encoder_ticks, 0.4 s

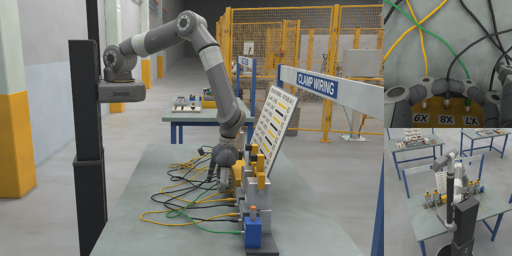R joints 40 65 -14 87 5 43 -154, 406 -437 893, -11 6 -99, 14 99 4, 0, tips 0 -12 157, 30 95 176, 0 8 160, -30 98 175. Torso joints 973. Base. Camera 61 -1640 1409, 19 96 -22, 98 -19 0
2506,2791,1893,3034,2110,2536,297,0,0,-12,157,30,95,176,0,8,160,-30,98,175,973,0,0,2048

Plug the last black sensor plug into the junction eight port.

2532,2775,1922,3057,2124,2494,291,0,0,0,150,30,95,177,0,-11,147,-30,95,176,972,0,0,2048
